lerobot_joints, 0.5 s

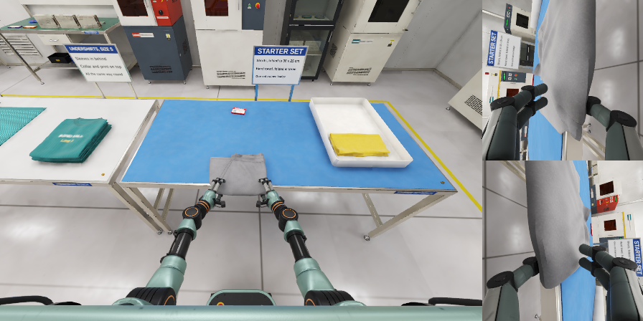R joints 3 -7 63 84 -16 -89, 599 -102 15, 87 33 -38, 41 -1 91, 49, tips 0 -34 145, 12 33 146, -12 33 146. L joints 4 -6 62 83 -20 -88, 599 96 16, 84 -39 -38, -41 1 -91, 45, tips 0 31 145, 12 -31 147, -12 -31 147. Torso joints 824. Base. Head 0 50. Camera 130 0 781, 64 0 -77, 0 -100 0
{"right_j1.pos": 3.3, "right_j2.pos": -6.9, "right_j3.pos": 63.1, "right_j4.pos": 83.5, "right_j5.pos": -16.0, "right_j6.pos": -89.0, "right_grip.pos": 39, "right_thumb_x.pos": 0.0, "right_thumb_y.pos": -33.6, "right_thumb_z.pos": 145.4, "right_index_x.pos": 11.5, "right_index_y.pos": 32.7, "right_index_z.pos": 146.3, "right_middle_x.pos": -11.5, "right_middle_y.pos": 33.0, "right_middle_z.pos": 146.4, "left_j1.pos": 4.3, "left_j2.pos": -5.8, "left_j3.pos": 62.2, "left_j4.pos": 82.8, "left_j5.pos": -20.2, "left_j6.pos": -88.2, "left_grip.pos": 35, "left_thumb_x.pos": 0.0, "left_thumb_y.pos": 31.1, "left_thumb_z.pos": 145.3, "left_index_x.pos": 11.5, "left_index_y.pos": -30.6, "left_index_z.pos": 146.6, "left_middle_x.pos": -11.5, "left_middle_y.pos": -30.7, "left_middle_z.pos": 146.6, "t1.pos": 824.3, "forward.pos": 0.0, "left.pos": 0.0, "turn_left.pos": 0.0, "pan.pos": 0.1, "tilt.pos": 50.1}

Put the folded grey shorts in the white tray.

{"right_j1.pos": 2.6, "right_j2.pos": -6.9, "right_j3.pos": 63.4, "right_j4.pos": 84.5, "right_j5.pos": -16.0, "right_j6.pos": -90.0, "right_grip.pos": 21, "right_thumb_x.pos": 0.0, "right_thumb_y.pos": -21.9, "right_thumb_z.pos": 145.4, "right_index_x.pos": 11.5, "right_index_y.pos": 21.6, "right_index_z.pos": 146.3, "right_middle_x.pos": -11.5, "right_middle_y.pos": 20.4, "right_middle_z.pos": 146.4, "left_j1.pos": 3.6, "left_j2.pos": -5.9, "left_j3.pos": 62.6, "left_j4.pos": 83.4, "left_j5.pos": -20.3, "left_j6.pos": -88.9, "left_grip.pos": 20, "left_thumb_x.pos": 0.0, "left_thumb_y.pos": 21.2, "left_thumb_z.pos": 145.4, "left_index_x.pos": 11.5, "left_index_y.pos": -20.3, "left_index_z.pos": 146.4, "left_middle_x.pos": -11.5, "left_middle_y.pos": -20.4, "left_middle_z.pos": 146.3, "t1.pos": 824.3, "forward.pos": 0.1, "left.pos": -0.3, "turn_left.pos": 0.0, "pan.pos": 0.1, "tilt.pos": 50.1}
